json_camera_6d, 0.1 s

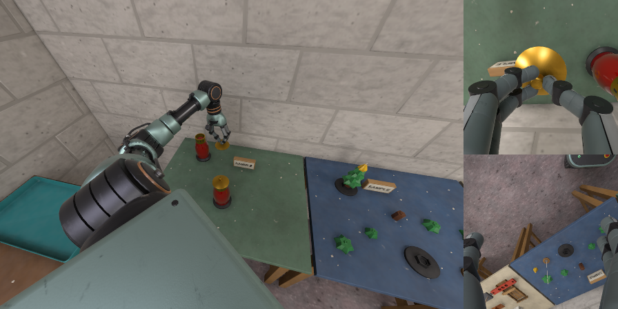R 526 330 21, 0 69 73, -68 -54 51, 126, tips 0 -75 146, 12 74 147, -12 74 147. L -51 -70 792, 13 72 68, -90 -20 38, 3, tips 0 10 145, 12 -10 146, -12 -10 146. Base. Head 47 47. Camera 740, 0 -69 -73
{"right": {"position": [0.526, 0.330, 0.021], "rotation": [-0.737, 0.492, -0.464, -0.676, -0.536, 0.506], "gripper": 0.126, "thumb": [0.000, -0.075, 0.146], "index": [0.012, 0.074, 0.147], "middle": [-0.012, 0.074, 0.147]}, "left": {"position": [-0.051, -0.070, 0.792], "rotation": [-0.412, 0.665, -0.623, -0.902, -0.200, 0.383], "gripper": 0.003, "thumb": [0.000, 0.010, 0.145], "index": [0.012, -0.010, 0.146], "middle": [-0.012, -0.010, 0.146]}, "base": [0.000, 0.000, 0.000], "head": [0.829, 0.813]}

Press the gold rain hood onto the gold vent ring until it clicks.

{"right": {"position": [0.526, 0.330, 0.021], "rotation": [-0.737, 0.492, -0.464, -0.676, -0.535, 0.506], "gripper": 0.126, "thumb": [0.000, -0.075, 0.146], "index": [0.012, 0.074, 0.147], "middle": [-0.012, 0.074, 0.147]}, "left": {"position": [-0.092, -0.101, 0.813], "rotation": [-0.505, 0.632, -0.588, -0.855, -0.276, 0.439], "gripper": 0.000, "thumb": [0.000, -0.005, 0.138], "index": [0.012, 0.002, 0.142], "middle": [-0.012, 0.002, 0.141]}, "base": [0.000, 0.000, 0.000], "head": [0.827, 0.812]}
